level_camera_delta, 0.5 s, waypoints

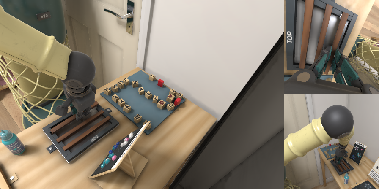R -165 491 378, -15 96 21, -71 -26 66, 13. Camera 536, 7 71 70, 99 -10 0

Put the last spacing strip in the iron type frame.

R498507500494499501495
